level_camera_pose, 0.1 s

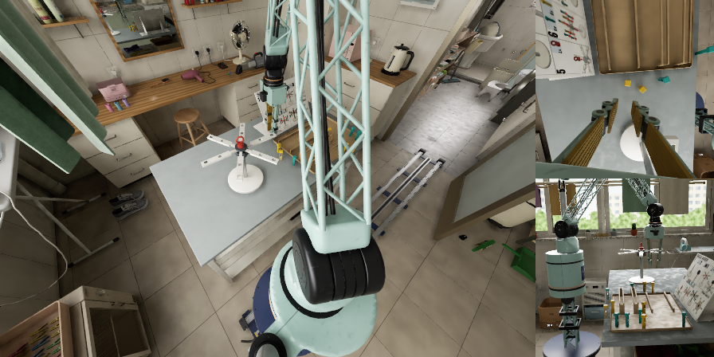R 23 606 817, -1 100 -3, 44 -2 -90, 34. Base. Camera 1643, 0 79 61, 100 0 0
R506652454499600497544498410034 B500500500

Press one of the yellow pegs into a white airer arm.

R514662457500600499544499410034
